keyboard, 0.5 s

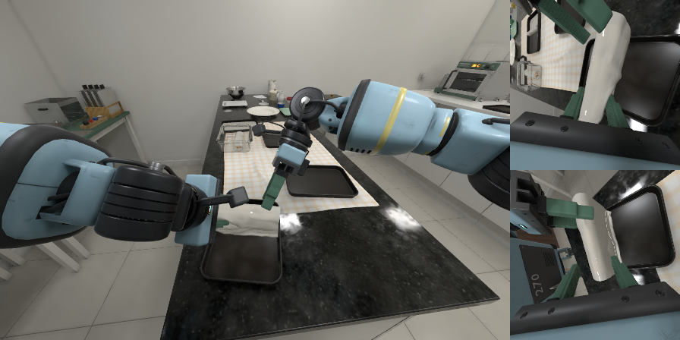R 29 269 271, -40 80 -44, 8 51 86, 58. L -69 297 261, 26 75 60, -8 64 -77, 38. Base. Head 0 35. Camera 405, 0 57 82, 100 0 0

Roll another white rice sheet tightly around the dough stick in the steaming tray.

R> r7 s3 i17 l2 L> d1 r4 w6 k13 j1 x2
